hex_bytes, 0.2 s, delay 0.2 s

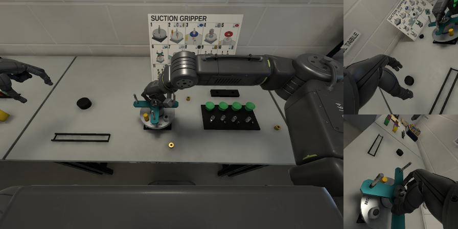R -61 382 293, 0 100 1, -91 0 42, 23, tips 13 15 91, 14 63 91, 5 38 52, -8 36 47, -18 35 43. L -398 271 258, 0 100 0, -42 0 -91, 64, tips 12 -1 105, 20 -78 105, 5 -78 105, -9 -34 56, -18 -33 50. Base. Head 0 57. Camera 493, 0 84 54, 100 0 0

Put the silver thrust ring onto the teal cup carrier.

800800800800800800AFE7FF7D88047FF82680280080080080080080080080080080080080080080080032E800800800800800800800800800800800800800800800800800800800800
